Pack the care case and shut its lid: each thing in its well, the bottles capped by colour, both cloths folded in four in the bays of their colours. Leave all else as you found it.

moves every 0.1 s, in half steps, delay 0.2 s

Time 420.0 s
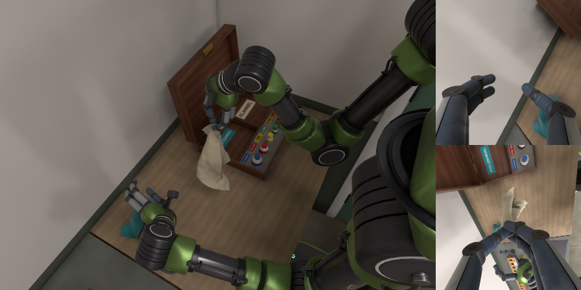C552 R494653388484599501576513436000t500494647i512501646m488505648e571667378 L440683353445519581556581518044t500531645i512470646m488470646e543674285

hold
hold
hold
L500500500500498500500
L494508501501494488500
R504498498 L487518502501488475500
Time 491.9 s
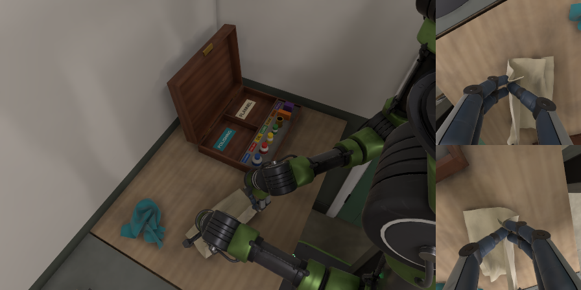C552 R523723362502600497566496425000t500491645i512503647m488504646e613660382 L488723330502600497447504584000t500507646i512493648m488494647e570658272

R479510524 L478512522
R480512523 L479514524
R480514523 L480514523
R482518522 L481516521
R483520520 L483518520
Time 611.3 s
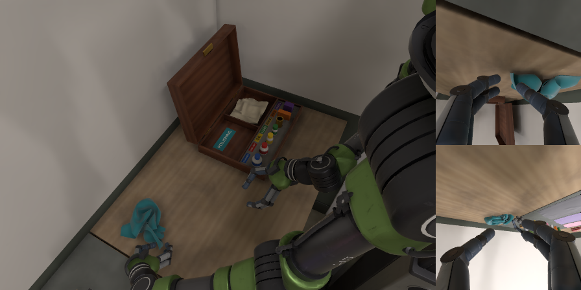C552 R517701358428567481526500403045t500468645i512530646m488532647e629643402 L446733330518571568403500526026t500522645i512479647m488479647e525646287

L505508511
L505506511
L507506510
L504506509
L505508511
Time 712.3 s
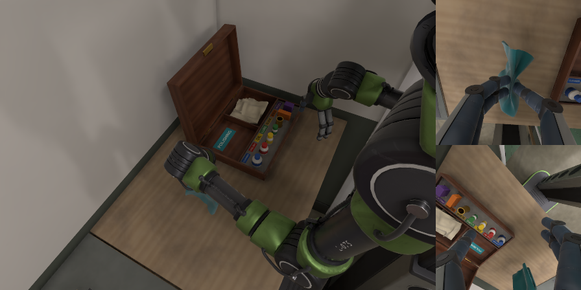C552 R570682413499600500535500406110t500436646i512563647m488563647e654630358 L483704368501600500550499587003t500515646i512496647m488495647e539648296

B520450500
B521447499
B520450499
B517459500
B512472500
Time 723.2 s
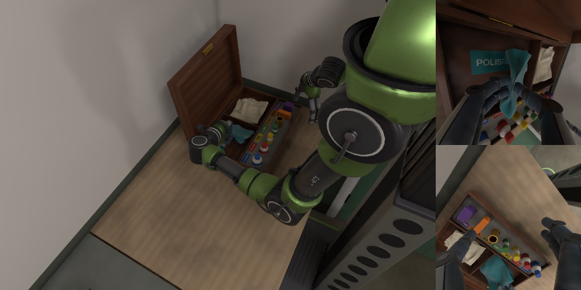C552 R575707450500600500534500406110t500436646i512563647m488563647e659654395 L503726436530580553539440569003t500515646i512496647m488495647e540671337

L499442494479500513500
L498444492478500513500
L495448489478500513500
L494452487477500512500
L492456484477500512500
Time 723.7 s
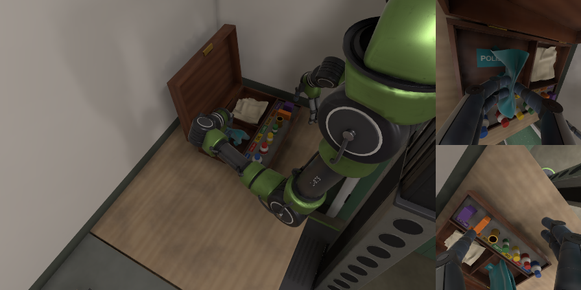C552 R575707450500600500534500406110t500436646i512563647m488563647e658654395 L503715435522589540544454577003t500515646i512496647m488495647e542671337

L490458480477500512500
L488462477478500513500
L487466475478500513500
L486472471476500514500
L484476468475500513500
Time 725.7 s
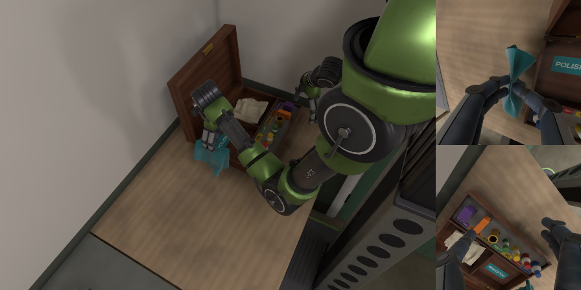C552 R575706450500600500534500406110t500436646i512563647m488563647e659654395 L487708409484595472547532582002t500515645i512495647m488495647e539670343

L498516492489500505500
L500508496493500504500
hold
hold
hold
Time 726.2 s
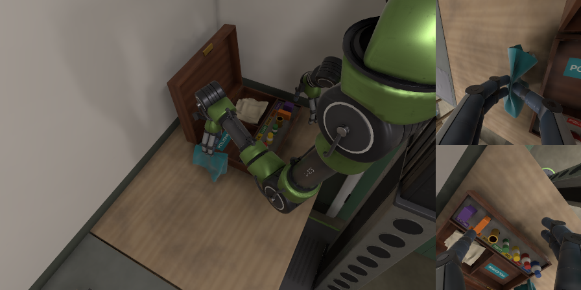C552 R575707450500600500534500406110t500436646i512563647m488563647e659654395 L487712407479591463545542579002t500514645i512495647m488495647e539670344

hold
hold
hold
L504502503
L507504510498500501500
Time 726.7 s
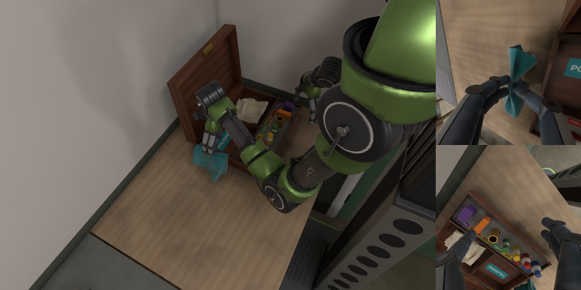C552 R575707450500600500534500406110t500436646i512563647m488563647e659654395 L487712407479591463545542579002t500514645i512495647m488495647e539670345

L512508519496500502500
L514508524495500503500
L517510525496500504500
L518508527496500504500
L518508527
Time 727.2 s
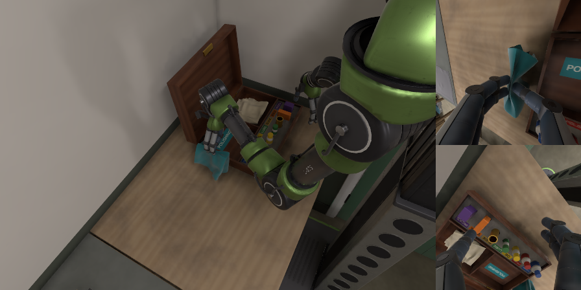C552 R575707450500600500534500406110t500436646i512563647m488563647e659654395 L488713410478589461544545578002t500514645i512495647m488495647e539669347

L519504529496500502500
L518504527496500502500
L516502528496500502500
L516502528496500502500
L519502529496500502500
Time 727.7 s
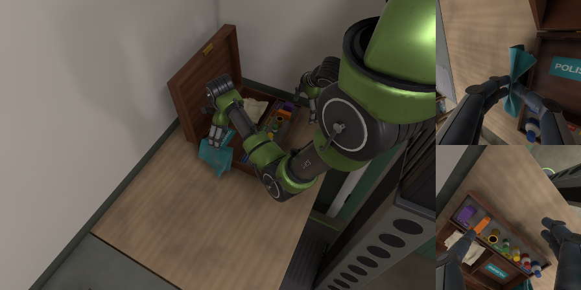C552 R575707450500600500534500406110t500436646i512563647m488563647e659654395 L492715416476588458543548576002t500514645i512495647m488495647e539668351

L519502529497500504500
L519502529497500504500
L519502529496500502500
L519504529496500502500
L518506527
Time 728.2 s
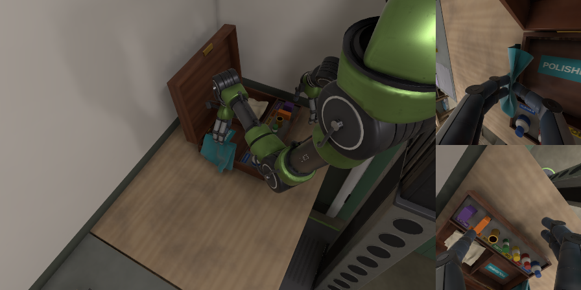C552 R575707450500600500534500406110t500436646i512563647m488563647e659654395 L496715423475586456542551575002t500514645i512495647m488495647e538666356

L516508528499500503500
L517510525498502501500
L517512525496502502500
L515512526
L517514525498500501500
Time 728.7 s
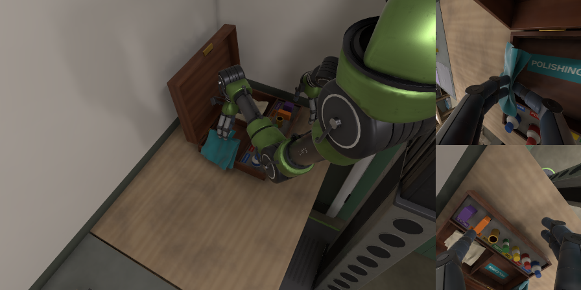C552 R575707450500600500534500406110t500436646i512563647m488563647e659654395 L499717429473585454542553573002t500514645i512495647m488495647e538664362

L515512526
L516514523
L516514523
L516516523
L515516521
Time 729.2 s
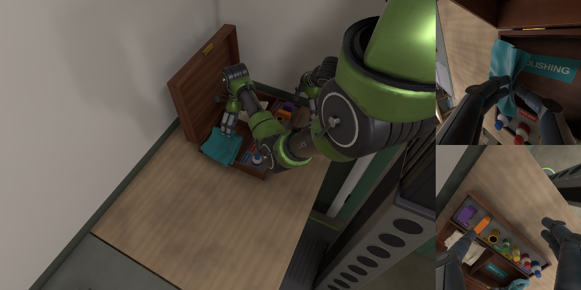C552 R576707450500600500534500406110t500436646i512563647m488563647e659654395 L502720435473584452542555573002t500514645i512495647m488495647e538661367

L515516521
L515518521502500499500
L514518520504500498500
L512516519
L511514517504500500500
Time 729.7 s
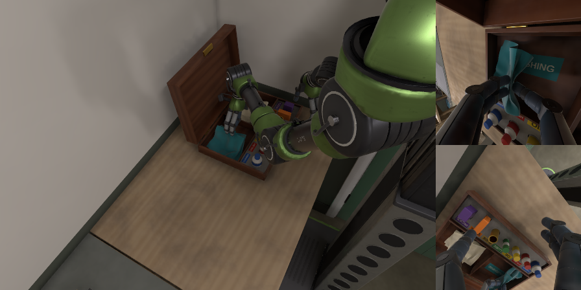C552 R576707450500600500534500406110t500436646i512563647m488563647e659654395 L506725441473584452542555573002t500514645i512495647m488495647e539659372

L508512512
L506510508
L504504504502500499500
hold
hold
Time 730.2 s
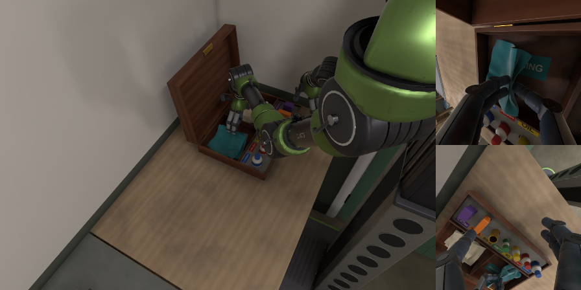C552 R576707450500600500534500406110t500436646i512563647m488563647e659654395 L508728444473585454542553574002t500514645i512495647m488495647e539657375

hold
hold
hold
hold
L500498496
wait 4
L502500499502500499500
L503502501504500498500
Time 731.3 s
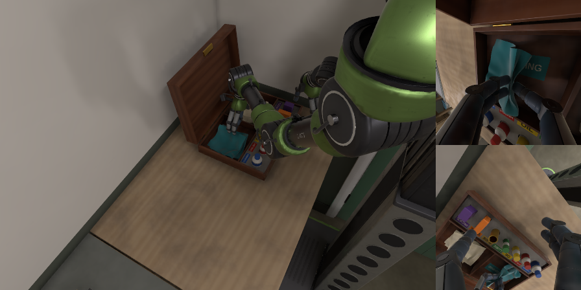C552 R576707450500600500534500406110t500436646i512563647m488563647e659654395 L508728444474585454542553574002t500514645i512495647m488495647e539657375

L504504503507500496500
L504506504509500496500
L504508504509500496500
L504508504511500495500
L504508504511500495500
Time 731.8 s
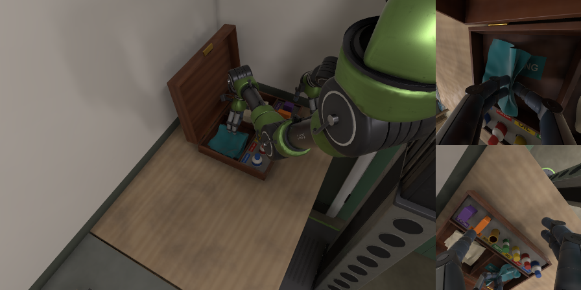C552 R576707450500600500534500406110t500436646i512563647m488563647e659654395 L508729445476587458543549576002t500514645i512495647m488495647e539657374

L504508504511500495500
L505508506510500493500
L504508504512500492500
L504508504513500491500
L504508503516500492500
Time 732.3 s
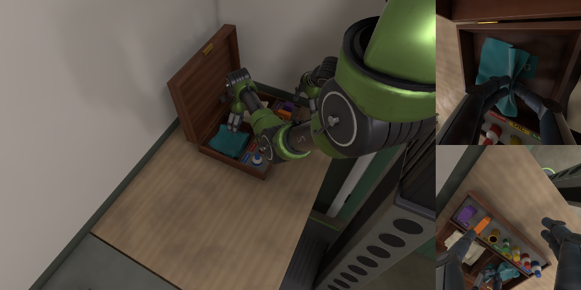C552 R576707450500600500534500406110t500436646i512563647m488563647e659654395 L509731447479591464545542579002t500514645i512495647m488495647e538658372

L504508503518500491500
L503508501518500491500
L503506501516500492500
L503504501514500493500
L503504501511500495500
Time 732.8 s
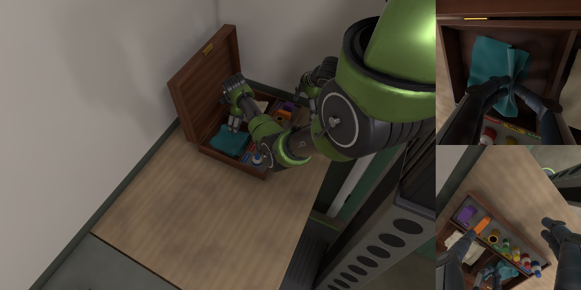C552 R576707450500600500534500406110t500436646i512563647m488563647e658654395 L510733448485596474547529583002t500514645i512495647m488495647e538661368

L503502501509500496500
L502502499
hold
hold
hold
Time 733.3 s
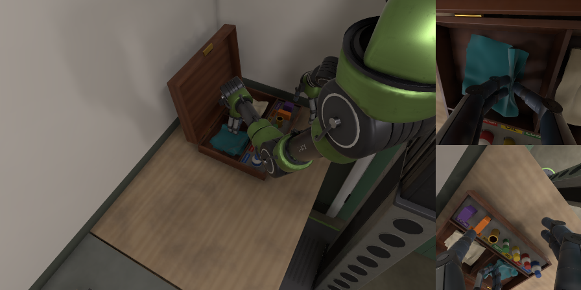C552 R575707450500600500534500406110t500436646i512563647m488563647e658654395 L511734449489598482548521585002t500515645i512495647m488495647e538662365

L501496497
L500494496t500494498i500503498m500503498
L500492496t500501499i500493499m500494499
L501492497t500506500i500485499m500486499
L503488501504500498500t500508501i500485500m500485500
L504484504507500496500i500489500
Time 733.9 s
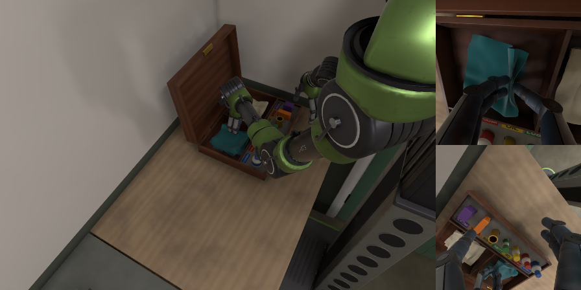C552 R576707450500600500534500406110t500436646i512563647m488563647e659654395 L510734449490598482548521585004t500514645i512494647m488493647e538663364

L507480510511500495500t500503500m500495500
L509474513513500491500
L509466513517500489500
L507460510519500488500
L504454503518500491500
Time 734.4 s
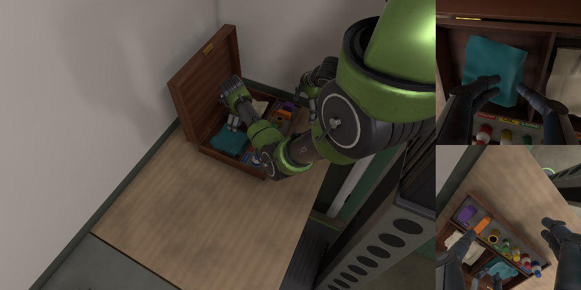C552 R576707450500600500534500406110t500436646i512563647m488563647e659654395 L512730451493599489549513586026t500522645i512479646m488479646e538663363

L499450494516500492500
L495450485514500493500
L492454479512500492500
L493468481
hold
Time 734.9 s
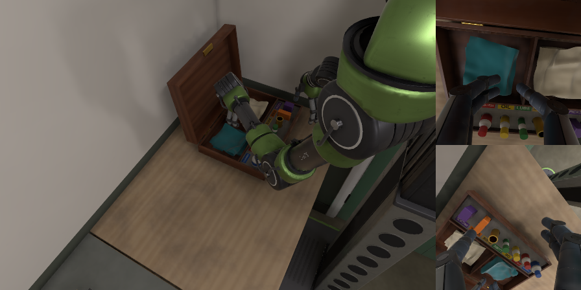C552 R576707450500600500534500406110t500436646i512563647m488563647e658654395 L512720451500600501549499587026t500522645i512479646m488479646e539666358

hold
hold
L500498500
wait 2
L503500510500498500500t500505500i500496500m500495500
L504502522500496500500i500495500
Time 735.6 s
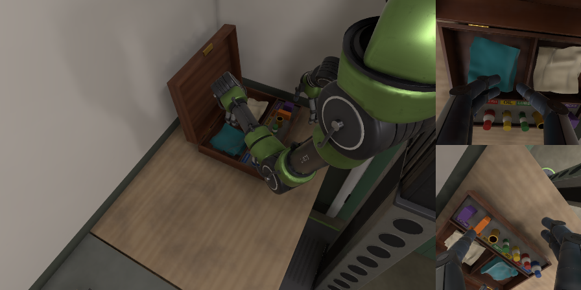C552 R576707450500600500534500406110t500436646i512563647m488563647e659654395 L511717450502600503549496587026t500522645i512479646m488479646e538666355

L506504539498494501500
L509506549498494501500
L509506558499492503500
L511508557499492503500
L511508557499492503500
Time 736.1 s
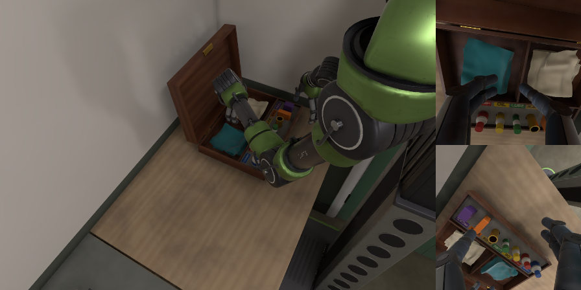C552 R575707450500600500534500406110t500436646i512563647m488563647e659654395 L512718456502600502547497588035t500527645i512474646m488474646e537664360

L509508558498492501500
L508510556498492501500
L506514553500494500500
L503522550501494502500
L501528547501494502500
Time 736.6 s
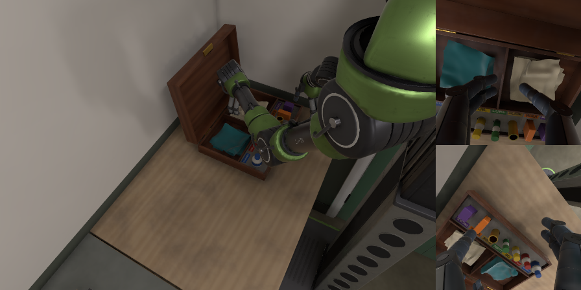C552 R576707450500600500534500406110t500436646i512563647m488563647e659654395 L514720469501600500541500591036t500527645i512474647m488474646e536658372

L500530540
L499528534500496500500
L497522526
L498516519503498501500
L500508509503498501500
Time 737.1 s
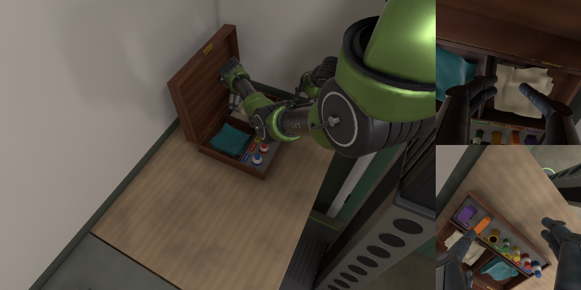C552 R575707450500600500534500406110t500436646i512563647m488563647e659654395 L514726479500600500538500592036t500527645i512474647m488474646e534649384

hold
hold
hold
L504506498
L504514500
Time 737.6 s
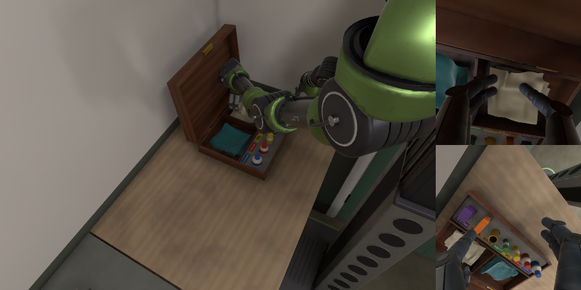C552 R576707450500600500534500406110t500436646i512563647m488563647e659654395 L514729482500600500537500593036t500527645i512474647m488474646e533645388

L504522500
L502524499
L501524497
L501522497
L501518497
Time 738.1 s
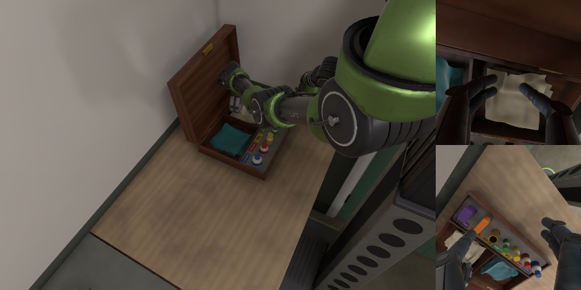C552 R576707450500600500534500406110t500436646i512563647m488563647e659654395 L514733482500600500537500593036t500527645i512474647m488474646e532643390

L501514497
L501510497
L501508497
hold
hold
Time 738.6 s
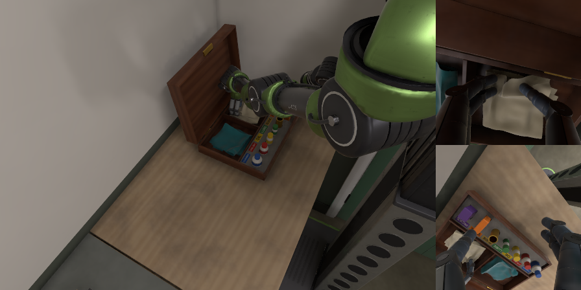C552 R576707450500600500534500406110t500436646i512563647m488563647e659654395 L514737482500600500537500593036t500527645i512474646m488474646e531636395

hold
hold
L502500495
L501502493
hold
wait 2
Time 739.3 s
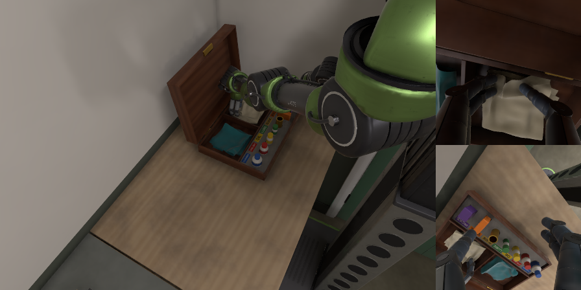C552 R576707450500600500534500406110t500436646i512563647m488563647e659654395 L514737482500600500537500593036t500527645i512474646m488474646e530633397

Le496482511
hold
hold
hold
hold
hold
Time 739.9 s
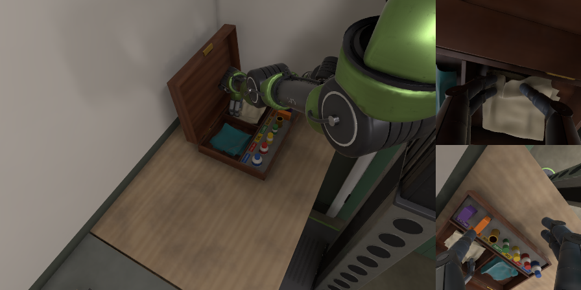C552 R576707450500600500534500406110t500436646i512563647m488563647e659654395 L514737482500600500537500593036t500527645i512474646m488474646e529631399

hold
Le498494505
hold
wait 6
L501500497
L502502495
